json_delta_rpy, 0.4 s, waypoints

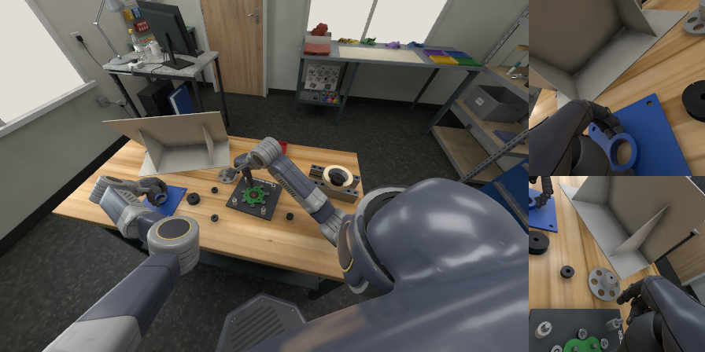R 532 -195 893, 1 0 -100, 99 15 1, 52, tips 15 1 126, 15 92 126, 6 43 74, -10 40 65, -21 39 59. L 661 124 822, 0 0 -100, -88 47 0, 45, tips 15 -15 124, 24 -74 125, 7 -75 125, -10 -43 56, -22 -42 51. Base. Head -30 50. Camera 102 -39 1437, 56 -32 -76, -50 -87 0

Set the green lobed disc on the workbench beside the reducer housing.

{"right": {"position": {"x": -44.5, "y": -13.7, "z": -27.6}, "rotation": {"roll": -0.2, "pitch": 0.8, "yaw": 1.8}, "grip": 0.62, "thumb": {"thumb_x": -0.1, "thumb_y": -5.0, "thumb_z": -1.2}, "index": {"index_x": 0.0, "index_y": 6.0, "index_z": -1.2}, "middle": {"middle_x": 0.0, "middle_y": 0.2, "middle_z": 1.2}, "ring": {"ring_x": -0.2, "ring_y": 0.0, "ring_z": 1.2}, "little": {"little_x": 0.1, "little_y": 0.0, "little_z": 1.2}}, "left": {"position": {"x": 0.1, "y": 0.0, "z": 0.4}, "rotation": {"roll": 0.0, "pitch": 0.0, "yaw": -0.2}, "grip": 0.31, "thumb": {"thumb_x": 1.9, "thumb_y": -27.0, "thumb_z": -6.0}, "index": {"index_x": -2.4, "index_y": 14.6, "index_z": -3.0}, "middle": {"middle_x": -0.1, "middle_y": 12.1, "middle_z": -3.8}, "ring": {"ring_x": -0.1, "ring_y": -0.3, "ring_z": -0.3}, "little": {"little_x": 0.7, "little_y": 0.9, "little_z": 0.8}}, "base": {"forward": 0.0, "left": -0.1, "turn_left": 0.0}}
